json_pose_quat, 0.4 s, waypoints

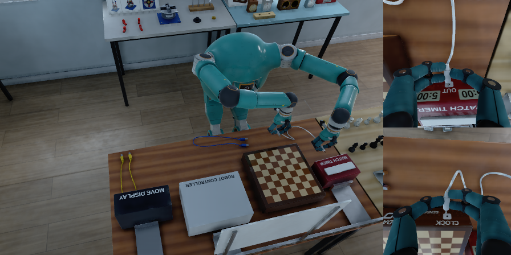R 430 90 64, 4 2 -100, -8 100 2, 6, tips 0 -13 129, 12 10 130, -12 10 131. L 571 264 65, 6 0 -100, 8 100 1, 6, tips 0 13 129, 12 -10 130, -12 -10 130. Base. Camera 1158 -575 1178, -60 16 -78, 23 97 2
{"right": {"position": [0.430, 0.090, 0.064], "rotation": [0.023, -0.041, 0.999, 0.010], "gripper": 0.006, "thumb": [0.000, -0.013, 0.129], "index": [0.012, 0.010, 0.130], "middle": [-0.012, 0.010, 0.131]}, "left": {"position": [0.571, 0.264, 0.065], "rotation": [0.028, 0.038, 0.999, 0.003], "gripper": 0.006, "thumb": [0.000, 0.013, 0.129], "index": [0.012, -0.010, 0.130], "middle": [-0.012, -0.010, 0.130]}, "base": [0.000, 0.000, 0.000]}

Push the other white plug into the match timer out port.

{"right": {"position": [0.431, 0.095, 0.032], "rotation": [0.010, -0.046, 0.999, 0.000], "gripper": 0.000, "thumb": [0.000, -0.008, 0.127], "index": [0.012, 0.005, 0.128], "middle": [-0.012, 0.005, 0.128]}, "left": {"position": [0.573, 0.257, 0.035], "rotation": [0.014, 0.037, 0.999, 0.000], "gripper": 0.000, "thumb": [0.000, 0.009, 0.126], "index": [0.012, -0.006, 0.129], "middle": [-0.012, -0.006, 0.128]}}
